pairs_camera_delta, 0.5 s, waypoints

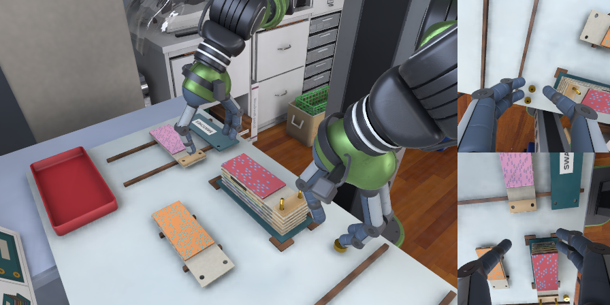R -35 -27 622, 3 80 60, 81 -37 46, 71, tips 0 -45 146, 12 43 147, -12 44 146. L 140 92 419, 3 80 60, -72 -40 57, 28, tips 0 23 145, 12 -22 146, -12 -22 146. Base. Camera 446, -3 -80 -60

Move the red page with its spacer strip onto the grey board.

R: position x=+90 y=+51 z=-73 rotation rx=-0.1 ry=+0.1 rz=-0.2 grip=+1 thumb thumb_x=+0 thumb_y=+0 thumb_z=+0 index index_x=+0 index_y=+0 index_z=+0 middle middle_x=+0 middle_y=+0 middle_z=+0 | L: position x=+0 y=+0 z=+0 rotation rx=+0.0 ry=+0.0 rz=+0.0 grip=+1 thumb thumb_x=+0 thumb_y=+0 thumb_z=+0 index index_x=+0 index_y=+1 index_z=+0 middle middle_x=+0 middle_y=+0 middle_z=+0 | base forward=+0 left=+0 turn_left=+0.0
